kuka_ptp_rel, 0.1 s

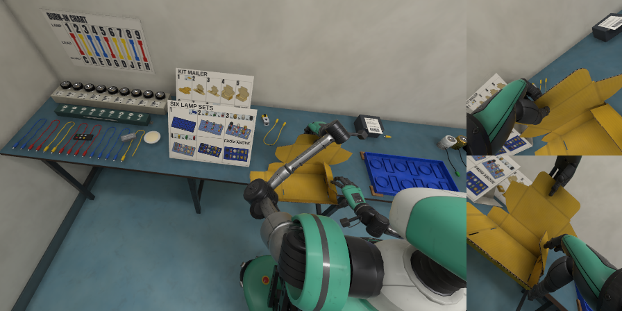R joints 29 50 -75 134 -24 -65 77, 381 -48 903, 44 12 -89, 85 24 46, 96, tips 15 -12 123, 21 99 126, 4 106 125, -13 107 121, -28 105 102. L joints 50 19 -39 107 17 -101 44, 538 79 1049, 6 0 -100, -100 -6 -6, 0, tips 15 -44 123, 19 -56 125, 5 -57 122, -13 -57 121, -28 -57 109. Torso joints 314. Base. Camera -83 385 1746, 58 4 -82, 13 -99 5

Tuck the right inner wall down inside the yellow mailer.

R: PTP_REL {A1 -0.13, A2 -0.28, A3 -0.08, A4 -0.43, A5 -0.28, A6 0.15, A7 0.10}
L: PTP_REL {A1 -0.40, A2 0.20, A3 0.00, A4 1.02, A5 -0.06, A6 -0.54, A7 0.28}
